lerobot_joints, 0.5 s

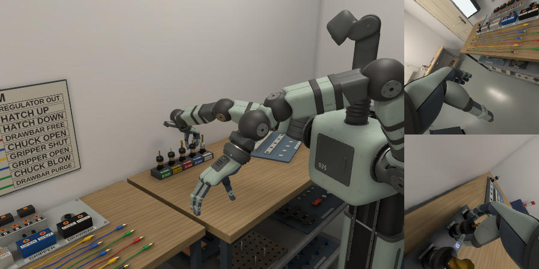R joints 106 45 -39 40 27 -69 76, 286 -745 948, -1 1 -100, -91 -42 0, 41, tips 12 12 104, 20 66 105, 5 66 105, -9 34 53. L joints 153 1 32 91 32 -25 0, 570 72 1155, 0 0 -100, -100 0 0, 81, tips 13 10 103, 18 -89 104, 3 -89 105, -11 -90 102. Torso joints 743. Base. Camera 872 690 1579, -38 -86 -35, -91 42 -3
{"right_j1.pos": 105.9, "right_j2.pos": 45.1, "right_j3.pos": -38.7, "right_j4.pos": 40.1, "right_j5.pos": 27.2, "right_j6.pos": -69.0, "right_j7.pos": 76.3, "right_grip.pos": 51, "right_thumb_x.pos": 12.5, "right_thumb_y.pos": 12.2, "right_thumb_z.pos": 104.2, "right_index_x.pos": 20.3, "right_index_y.pos": 65.8, "right_index_z.pos": 105.2, "right_middle_x.pos": 5.2, "right_middle_y.pos": 66.3, "right_middle_z.pos": 104.8, "right_ring_x.pos": -8.7, "right_ring_y.pos": 33.7, "right_ring_z.pos": 53.5, "left_j1.pos": 153.3, "left_j2.pos": 1.0, "left_j3.pos": 31.6, "left_j4.pos": 91.2, "left_j5.pos": 31.7, "left_j6.pos": -25.3, "left_j7.pos": -0.2, "left_grip.pos": 100, "left_thumb_x.pos": 12.6, "left_thumb_y.pos": 10.3, "left_thumb_z.pos": 103.3, "left_index_x.pos": 17.7, "left_index_y.pos": -89.0, "left_index_z.pos": 104.3, "left_middle_x.pos": 3.4, "left_middle_y.pos": -89.5, "left_middle_z.pos": 105.3, "left_ring_x.pos": -10.6, "left_ring_y.pos": -90.1, "left_ring_z.pos": 102.1, "t1.pos": 742.9, "forward.pos": 0.0, "left.pos": 0.0, "turn_left.pos": 0.0}

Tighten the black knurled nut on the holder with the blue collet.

{"right_j1.pos": 132.3, "right_j2.pos": 39.0, "right_j3.pos": -52.4, "right_j4.pos": 80.2, "right_j5.pos": 7.1, "right_j6.pos": -16.9, "right_j7.pos": 42.8, "right_grip.pos": 51, "right_thumb_x.pos": 12.8, "right_thumb_y.pos": 12.6, "right_thumb_z.pos": 104.2, "right_index_x.pos": 20.2, "right_index_y.pos": 65.2, "right_index_z.pos": 105.2, "right_middle_x.pos": 5.2, "right_middle_y.pos": 66.9, "right_middle_z.pos": 104.8, "right_ring_x.pos": -8.7, "right_ring_y.pos": 33.4, "right_ring_z.pos": 55.5, "left_j1.pos": 153.3, "left_j2.pos": 0.8, "left_j3.pos": 31.6, "left_j4.pos": 91.0, "left_j5.pos": 31.7, "left_j6.pos": -25.5, "left_j7.pos": -0.2, "left_grip.pos": 100, "left_thumb_x.pos": 12.6, "left_thumb_y.pos": 10.3, "left_thumb_z.pos": 103.3, "left_index_x.pos": 17.8, "left_index_y.pos": -89.0, "left_index_z.pos": 104.3, "left_middle_x.pos": 3.4, "left_middle_y.pos": -89.5, "left_middle_z.pos": 105.3, "left_ring_x.pos": -10.6, "left_ring_y.pos": -90.1, "left_ring_z.pos": 102.1, "t1.pos": 742.1, "forward.pos": 0.0, "left.pos": 0.1, "turn_left.pos": 0.0}
